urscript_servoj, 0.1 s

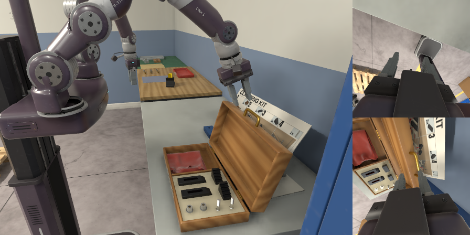R joints -3 46 -8 90 -3 32 -82, 613 -161 321, 35 -1 -93, 93 -4 35, 36. L joints 52 5 34 115 0 25 -42, 242 417 255, 1 0 -100, 17 -99 0, 65. Torso joints 878. Base. Camera 283 -831 572, 14 90 -40, 99 -16 -1
servoj([-0.0603, 0.7944, -0.1427, 1.5704, -0.0496, 0.5575, -1.4337]) # right
rq_move(157) # right
servoj([0.9021, 0.0913, 0.5991, 2.0112, 0.0068, 0.4309, -0.7368]) # left
rq_move(80) # left
set_torso([0.878])
set_base([0.000, 0.000, 0.0000])

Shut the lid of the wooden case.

servoj([-0.0465, 0.8676, -0.1564, 1.4639, -0.0287, 0.5870, -1.5097]) # right
servoj([0.9028, 0.0913, 0.5993, 2.0114, 0.0060, 0.4306, -0.7368]) # left
set_base([0.000, 0.000, -0.0002])
